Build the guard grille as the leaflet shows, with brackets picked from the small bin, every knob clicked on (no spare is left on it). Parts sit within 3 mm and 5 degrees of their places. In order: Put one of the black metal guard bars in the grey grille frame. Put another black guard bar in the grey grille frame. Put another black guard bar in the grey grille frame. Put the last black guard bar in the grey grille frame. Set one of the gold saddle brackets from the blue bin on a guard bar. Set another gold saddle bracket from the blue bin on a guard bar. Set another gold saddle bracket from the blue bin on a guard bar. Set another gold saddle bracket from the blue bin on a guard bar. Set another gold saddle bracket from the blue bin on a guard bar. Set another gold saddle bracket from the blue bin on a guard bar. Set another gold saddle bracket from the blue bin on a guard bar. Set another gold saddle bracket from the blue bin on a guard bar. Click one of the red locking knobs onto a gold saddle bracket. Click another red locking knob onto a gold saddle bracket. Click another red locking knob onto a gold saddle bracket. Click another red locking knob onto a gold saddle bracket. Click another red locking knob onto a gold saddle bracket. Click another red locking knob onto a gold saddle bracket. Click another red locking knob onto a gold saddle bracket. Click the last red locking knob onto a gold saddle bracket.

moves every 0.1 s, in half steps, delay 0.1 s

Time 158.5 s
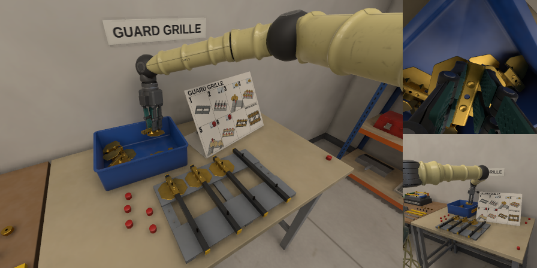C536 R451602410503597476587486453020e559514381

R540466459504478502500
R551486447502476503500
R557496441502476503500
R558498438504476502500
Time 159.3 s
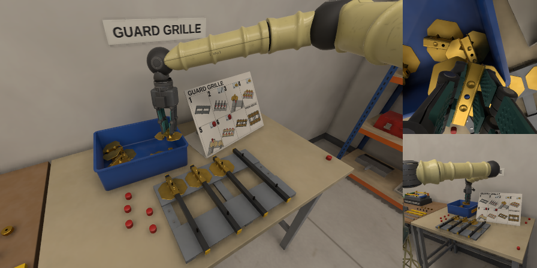C536 R475596387504599486599494488020e589510383

R566500454504476502500
R567502463504476502500
R570504483502478503500
R574506504502480503500
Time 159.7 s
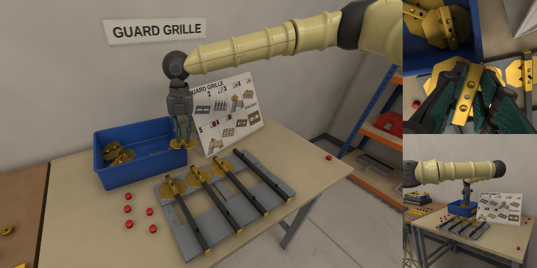C536 R488596380504599490600496504020e604510381

R578508516504480502500
R579510518504478502500
R580510517504478502500
R582510515504480502500
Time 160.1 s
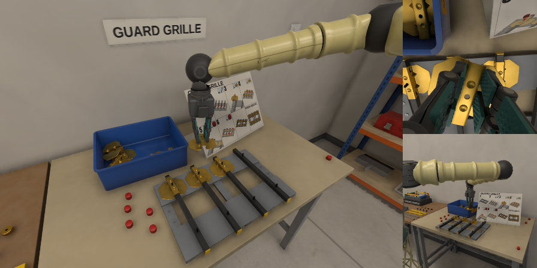C536 R505598383503600493598498519020e622511377

R582508515504480502500
R583510517504480502500
R580518519504480502500e570500471
R575526520504482502500
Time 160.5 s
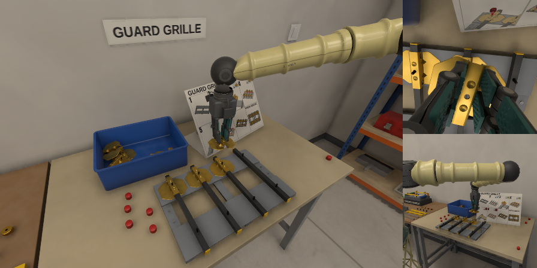C536 R525602388501600497593500536020e639512370

R571532520504484502500
R568536520504484502500
R558544515503486501500
R540548510503492501500
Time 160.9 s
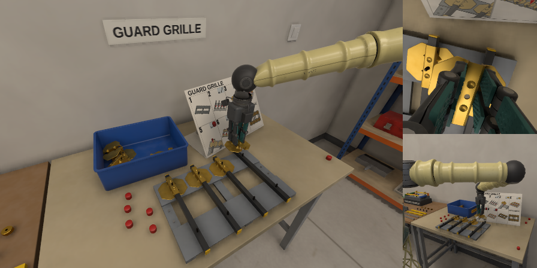C536 R538609392500600499589501546020e649512364

R520548506502496499500
R507546500
R499532496
R498516494
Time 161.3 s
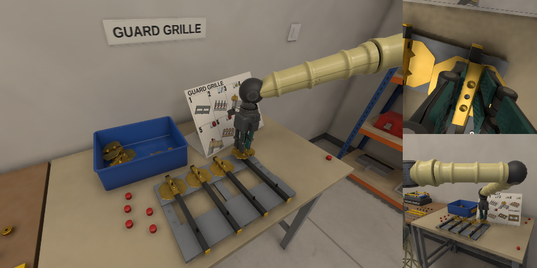C536 R543620394501600499588500548020e648512365

R498504494
hold
hold
hold
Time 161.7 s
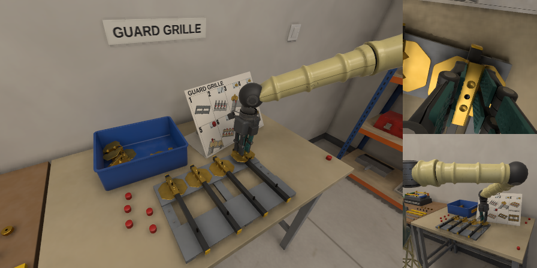C536 R543622394500600499588500548020e648512365

R498498494
R498498494
hold
hold
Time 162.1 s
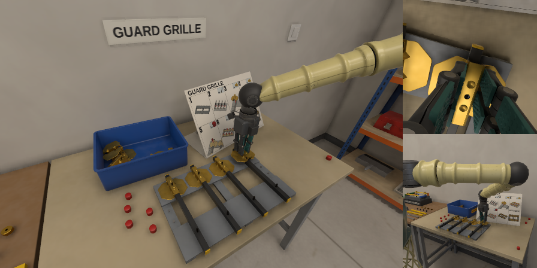C536 R543622393500600500588500548020e648512365

hold
hold
hold
R498502497
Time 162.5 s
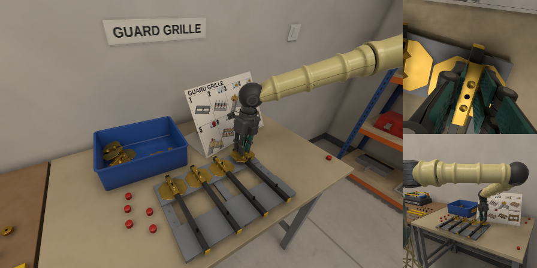C536 R542621393500600500588500548020e648512365

hold
hold
hold
R502502499
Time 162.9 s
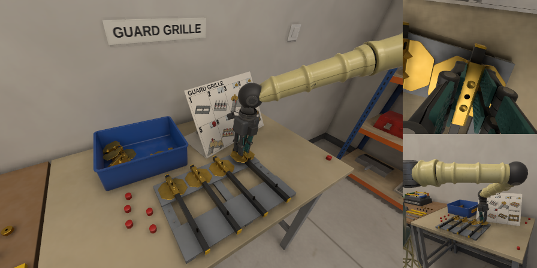C536 R542621393500600500588500548020e648512365

hold
R502502499
R501504497
R501508497
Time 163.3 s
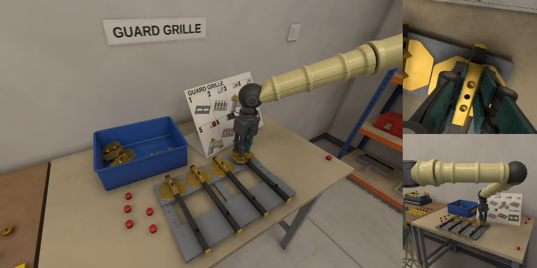C536 R542622392500600500588500548020e647512365

R500508500
R500510500
R500514500
R501500502
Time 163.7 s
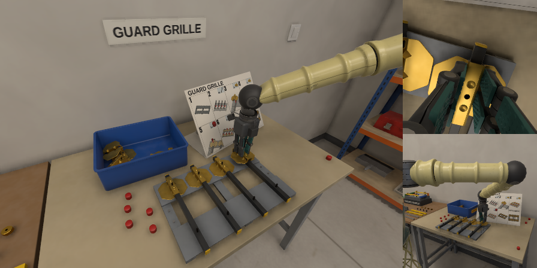C536 R542623392500600501588499548020e647512365

hold
hold
hold
R498496497
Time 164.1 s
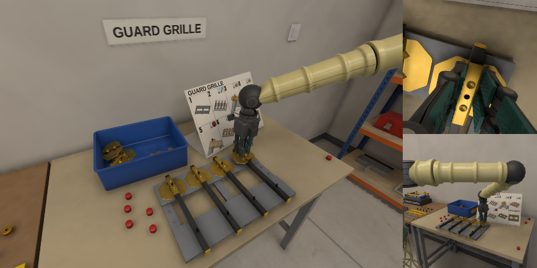C536 R543623393500600499588500548020e647513365

hold
hold
hold
R497496492
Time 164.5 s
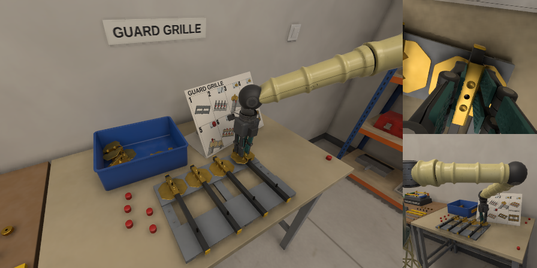C536 R543623393500600499588500548020e647513365

R496500493501498502500
R497502495
R498504494
R499506496
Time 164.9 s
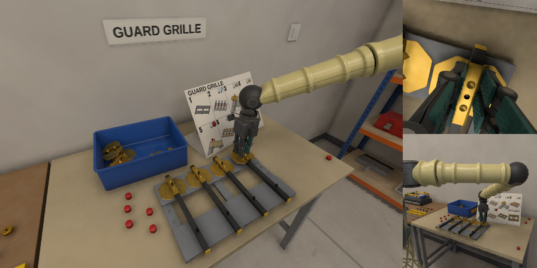C536 R542623393499600500587501549020e647513365

R499506496
R501506497
R501508497
R501508497
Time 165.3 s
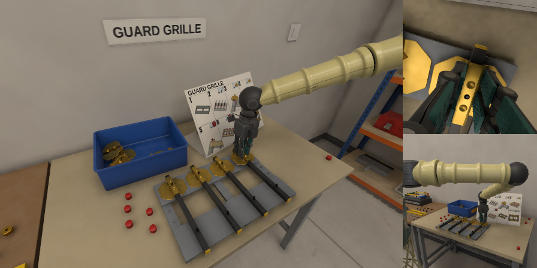C536 R542625393499600500587501549020e647513365

R501508497
R501508497
R501508497
hold
